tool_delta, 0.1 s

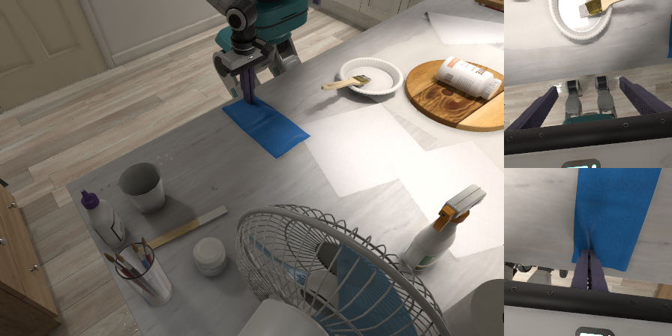R -36 644 819, 2 100 1, -79 2 -61, 3. L 228 436 1044, 0 100 0, -79 0 -62, 128. Camera 658, -3 77 64, 100 4 0

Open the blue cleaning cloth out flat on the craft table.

R500506502500500500503 L500501500
